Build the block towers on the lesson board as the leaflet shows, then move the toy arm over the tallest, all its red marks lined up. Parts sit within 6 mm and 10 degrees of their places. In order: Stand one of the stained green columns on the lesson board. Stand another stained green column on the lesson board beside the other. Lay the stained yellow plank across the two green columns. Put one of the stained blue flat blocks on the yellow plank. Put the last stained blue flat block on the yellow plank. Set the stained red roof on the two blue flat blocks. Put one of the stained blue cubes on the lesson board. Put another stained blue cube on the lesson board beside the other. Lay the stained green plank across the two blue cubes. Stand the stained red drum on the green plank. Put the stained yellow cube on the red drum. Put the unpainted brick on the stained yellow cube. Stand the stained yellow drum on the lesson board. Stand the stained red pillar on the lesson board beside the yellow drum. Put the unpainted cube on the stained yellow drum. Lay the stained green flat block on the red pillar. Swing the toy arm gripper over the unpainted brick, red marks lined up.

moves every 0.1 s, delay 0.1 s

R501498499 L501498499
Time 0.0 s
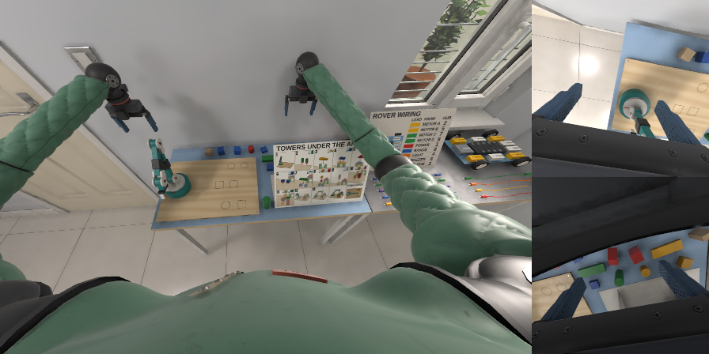C556 R539638436501600500600499504110e610625340 L368633402500600500600500503110e322598285 E498555

R502493497e500493505 L501492498
R503484494e508484507 L501484498
R505472489e519472509 L501477498
R506463485e527460511 L501474498
R510458481e534452509 L501473498e502492511
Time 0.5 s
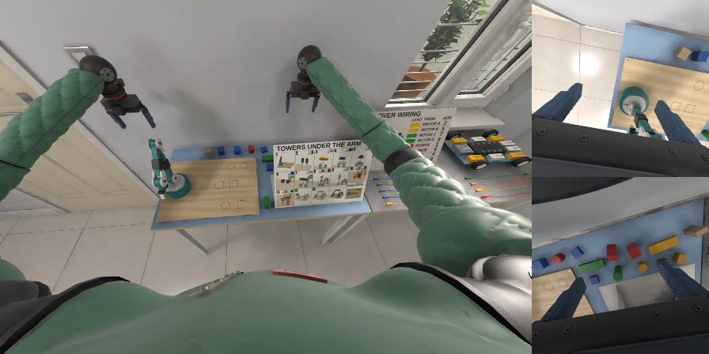C556 R540630433501600500600499504110e616619341 L368626402500600500600500503110e322597286 E498555

R513459476e537449505 L501473499e499484511
R516463471e539449499 L501474499e499484511
R520465467e540449494 L501474499e501486511
R522469465e541449488 L501474499e500484510
R523474463e540449484 L500473499e500485510
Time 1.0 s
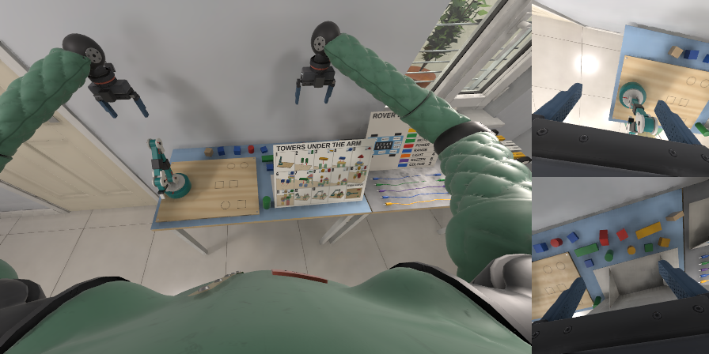C556 R548611419501600501600499504110e638592341 L368613402500600500600500503110e320588288 E498555

R523478461e535462481 L501473499e501487510
R524477459e529478478 L502473499e501484512
R523478457e525489477 L502472500e502485512
R522477455e524491476 L502473500e503487512
R521478458 L501476500e502486510
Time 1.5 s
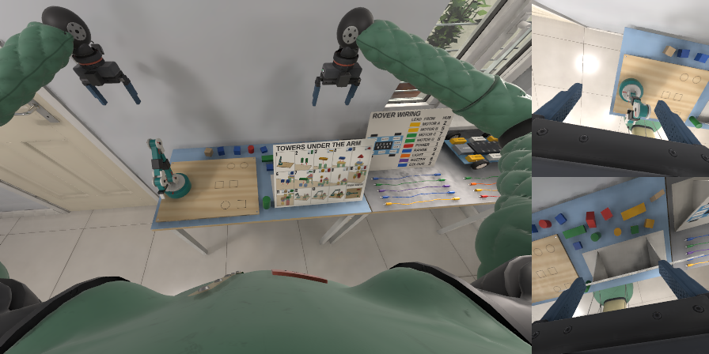C555 R559599398501600501600499504110e658574328 L368599402500600500600500503110e318578290 E498555

R521480464 L500478499e502488509
R518484473 L500484499e503494509
R514488481
R508493489 L501498499
hold
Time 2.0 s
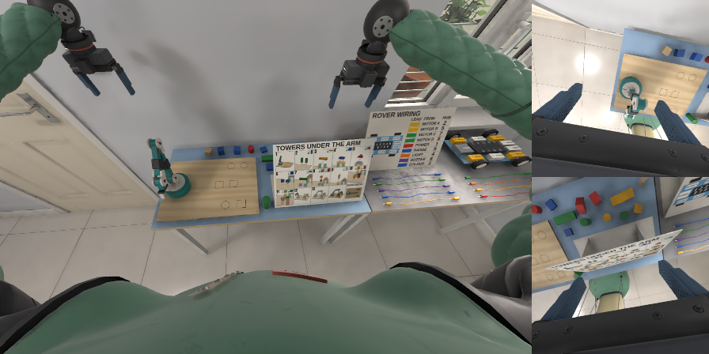C555 R568591383500600501600499504110e669569316 L368591403500600500600500503110e317572292 E498555

hold
hold
hold
hold
R502498498
R502497497 L502497498
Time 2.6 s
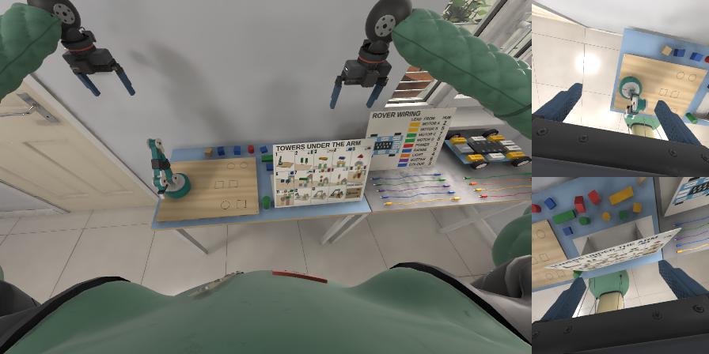C555 R568591382501600500600499504110e670568315 L368592403500600500600500503110e317572292 E498555

L502496498
L501497498
hold
R501499499
hold
E510497
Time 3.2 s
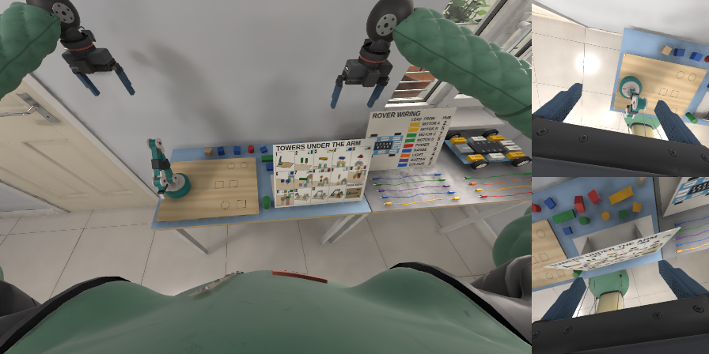C555 R568590382501600500600499504110e670568315 L368591402500600500600500503110e317572292 E498555

E536489
E569479
E597470
E610466
E602468
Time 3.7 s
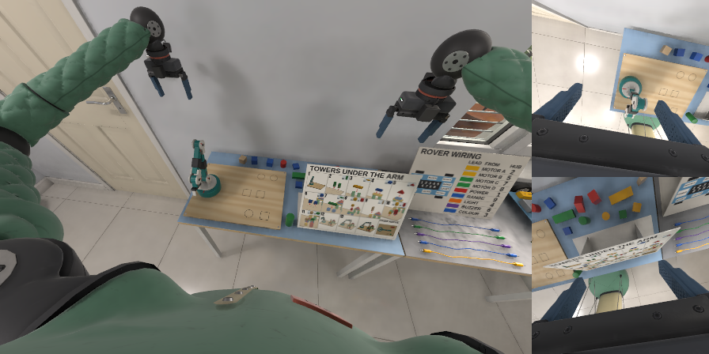C550 R608592354501600500597499475110e686570260 L423593432500600500597500474110e341573341 E514550

E576476
hold
hold
hold
hold
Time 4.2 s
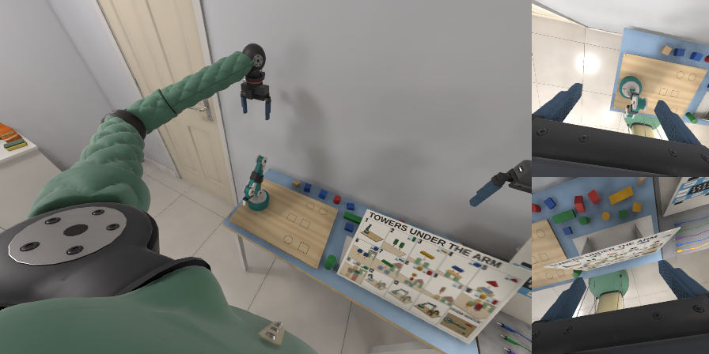C544 R641593312501600500584499445110e685571198 L489594444500600500583500445110e383575384 E533544

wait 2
L500498498
B500498500
B500493501
B501485503
B501477505
